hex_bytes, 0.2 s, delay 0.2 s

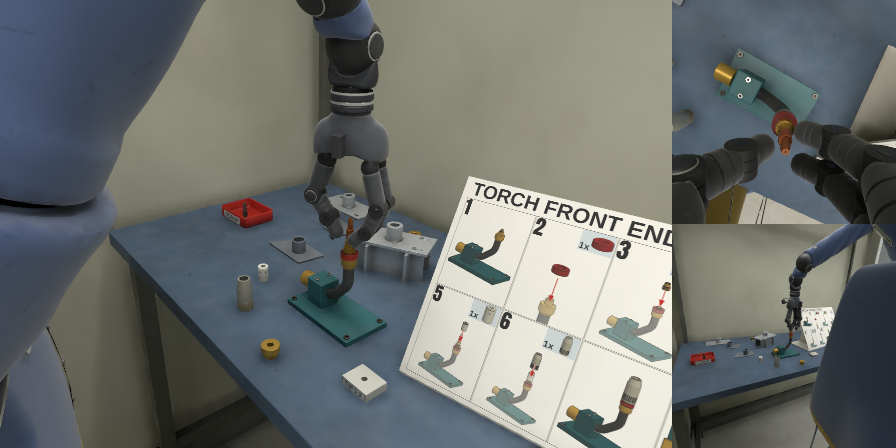R 25 316 693, 0 100 -1, 91 -1 -42, 15, tips 0 -20 177, 15 18 179, -15 17 178. Camera 495, 1 41 91, 100 -2 0

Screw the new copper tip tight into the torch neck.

8008207FD8037F236BE9180081A8008007DB7F98007EE802
